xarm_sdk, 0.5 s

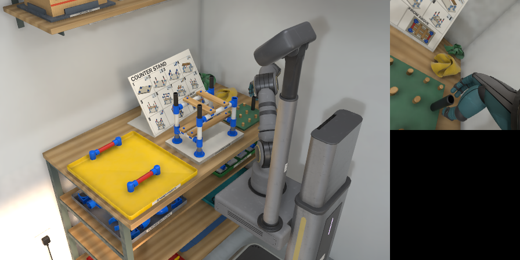R 442 -431 92, 0 0 -100, 92 -38 1, 33, tips 12 16 105, 18 63 106, 4 62 105. Base. Camera -541 1062 1097, 56 -60 -57, -73 -68 0
arm.set_servo_cartesian([441.5, -431.5, 91.5, 179.7, 0.1, 67.4])
arm.set_gripper_position(352)
arm.move_thumb(12.0, 16.4, 104.7)
arm.move_index(18.1, 62.7, 105.7)
arm.move_middle(3.7, 62.1, 105.1)
base.move(0.0, 0.0, 0.0)

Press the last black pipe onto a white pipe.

arm.set_servo_cartesian([441.6, -431.0, 62.6, 180.3, 0.3, 67.4])
arm.set_gripper_position(355)
arm.move_thumb(12.2, 16.1, 104.7)
arm.move_index(18.0, 62.0, 105.9)
arm.move_middle(3.7, 62.2, 104.9)
base.move(0.0, -0.1, 0.0)
